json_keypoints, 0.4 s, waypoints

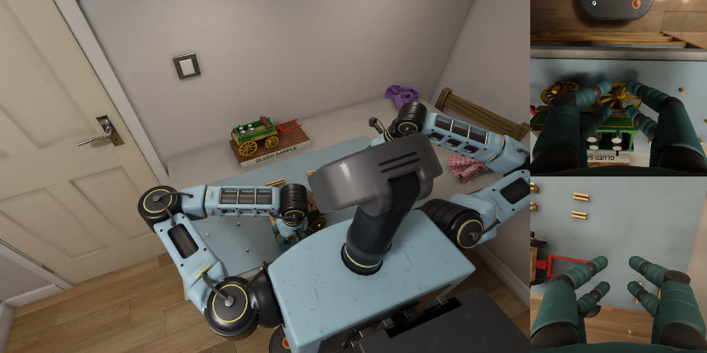R 401 -307 985, 34 6 -94, 17 -98 0, 24, tips 19 -20 131, 19 20 131, -19 20 131, -19 -20 131. L 284 36 904, 16 -2 -99, 0 100 -2, 15, tips 19 16 131, 19 -16 131, -19 -16 131, -19 16 131. Base. Camera -100 189 1629, 66 -16 -74, -33 -94 -8
{"right": {"points": [360.5, -313.8, 1098.2, 397.2, -285.0, 985.4, 404.8, -328.4, 985.4], "thumb": [18.9, -20.3, 131.0], "index": [18.6, 20.0, 131.3], "middle": [-18.6, 19.6, 130.9], "ring": [-18.6, -19.7, 130.8]}, "left": {"points": [264.7, 38.2, 1022.1, 284.5, 53.4, 903.4, 284.5, 18.0, 904.2], "thumb": [18.6, 15.8, 131.3], "index": [18.6, -15.8, 130.9], "middle": [-18.6, -16.2, 131.3], "ring": [-18.6, 16.0, 130.7]}, "base": [0.0, 0.0, 0.000]}

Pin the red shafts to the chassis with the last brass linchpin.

{"right": {"points": [360.6, -313.7, 1098.2, 397.2, -284.8, 985.5, 404.9, -328.3, 985.5], "thumb": [18.9, -20.6, 131.0], "index": [18.6, 19.5, 131.3], "middle": [-18.6, 19.5, 130.9], "ring": [-18.6, -19.2, 130.8]}, "left": {"points": [262.2, 37.7, 1093.1, 281.8, 56.0, 974.4, 281.9, 14.7, 975.2], "thumb": [18.6, 18.8, 131.3], "index": [18.6, -18.8, 130.9], "middle": [-18.6, -18.1, 131.3], "ring": [-18.6, 19.0, 130.6]}, "base": [0.1, 0.0, 0.000]}
